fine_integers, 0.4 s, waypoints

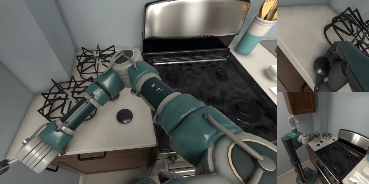R 421 136 5, 0 0 -100, 100 -5 0, 30, tips 15 16 108, 16 78 108, 6 45 66, -10 42 59, -22 41 53. Base. Head -31 52. Camera 119 -39 554, 53 -31 -79, -51 -86 0
42133,13594,492,-22765,-21615,-33,2983,1533,1647,10797,1578,7778,10843,618,4481,6577,-977,4181,5873,-2159,4121,5310,0,0,0,-5365,9083

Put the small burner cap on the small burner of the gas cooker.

42178,13226,8871,-23301,-21018,2,1486,1636,2741,10589,1780,6680,10530,619,4473,6333,-1053,4303,5626,-2145,4122,5257,-7,23,-4,-5361,9083
